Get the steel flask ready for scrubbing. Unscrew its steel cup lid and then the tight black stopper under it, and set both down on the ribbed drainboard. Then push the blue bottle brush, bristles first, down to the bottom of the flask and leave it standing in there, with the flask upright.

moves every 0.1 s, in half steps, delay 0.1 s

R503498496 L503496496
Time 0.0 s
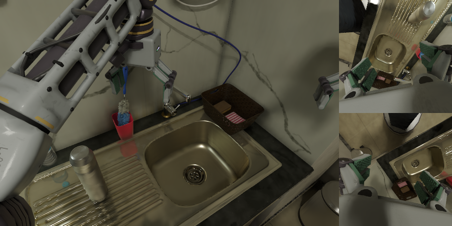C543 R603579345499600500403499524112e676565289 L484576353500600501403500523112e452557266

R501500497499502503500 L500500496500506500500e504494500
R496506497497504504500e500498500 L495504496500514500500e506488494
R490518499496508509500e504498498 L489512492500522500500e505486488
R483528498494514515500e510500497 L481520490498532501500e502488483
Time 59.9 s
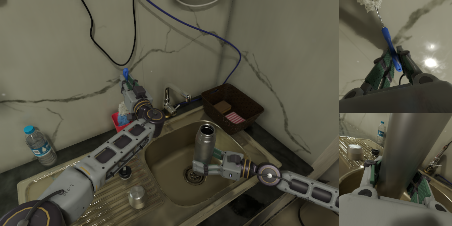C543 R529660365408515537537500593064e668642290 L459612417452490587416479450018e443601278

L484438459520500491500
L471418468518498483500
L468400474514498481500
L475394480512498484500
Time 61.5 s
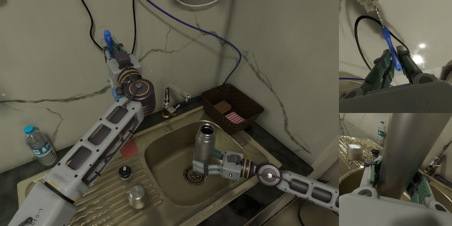C543 R529660365408515537537500593064e668642290 L455572406452482586413500451018e439602267

L557458466500532500500
L565454464500536500500
L568452462500538500500
L570452461502540499500
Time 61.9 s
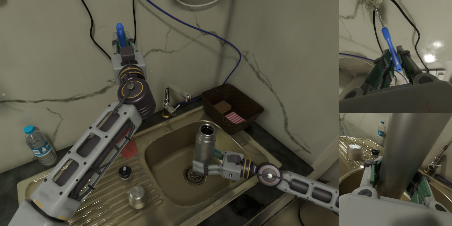C543 R529660365408515537537500593064e668642290 L467564399474483595404500473018e438605260

L572456460503540501500
L572460460501538502500e497512479
L573462458500540500500e499512487
L573462458500540500500e498502485
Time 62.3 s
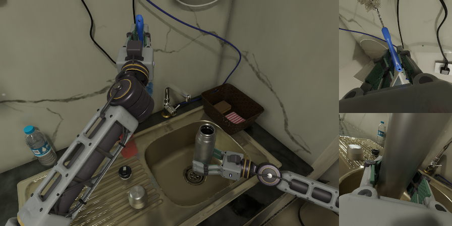C543 R529660365408515537537500593064e668642290 L482556391502483598400500502018e437607254

L569464460500538500500
L566462461502534499500
L559470465502532499500
L555470467500530500500
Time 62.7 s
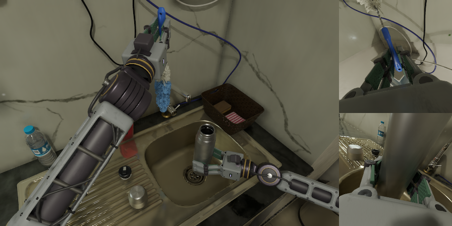C543 R529660365408515537537500593064e667642290 L496549383527483595404500528018e437607251

L552472469500528500500
L553474468500528500500
L555478467502528499500
L558482468502528499500e503504519
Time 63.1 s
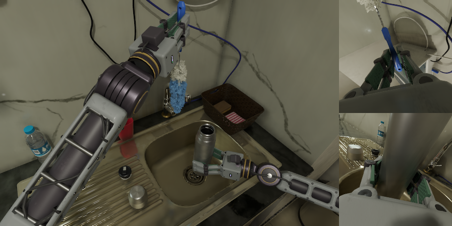C543 R529660365408515537537500593064e667642290 L506544376546483587412501547018e436605250

L567488463500530500500e501512522
L574492457501534502500
L572504460500530500500
L565502464502526499500
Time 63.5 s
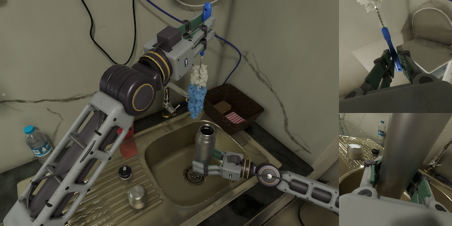C543 R529661365408515537538500593064e668642290 L520543369564482574424500565018e437606253

L548504471500520500500
L531500481500512500500
L515498490500506500500
hold
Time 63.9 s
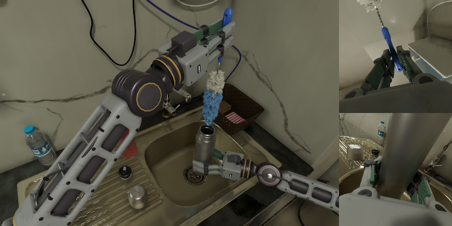C543 R529660365408515537537500593064e668642290 L529544364573482566433500574018e437607255

hold
hold
L502500495
L503506494
L502516492
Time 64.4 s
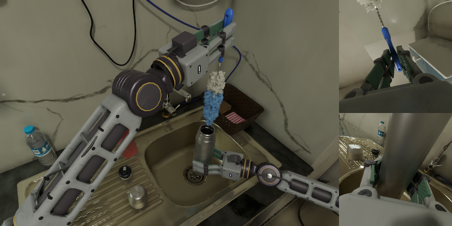C543 R529660365408515537537500593064e668642290 L529545364573482566433500574018e437607255

L502526492
L502538492
L501548493
L502558495
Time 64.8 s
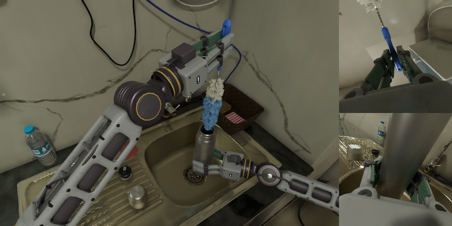C543 R529660365408515537537500593064e668642290 L528551363573482566433500574018e437609251

L502566495
L502574495
L503578496
L504582495
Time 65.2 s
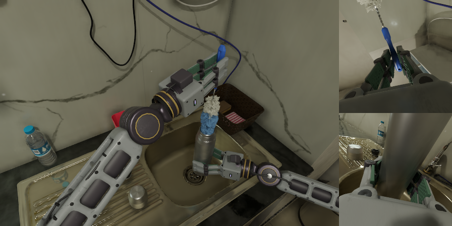C543 R529660365408515537538500593064e668642290 L528566363573481566433500574018e437616246

L503582496
L503582496
L503582496
L503576496
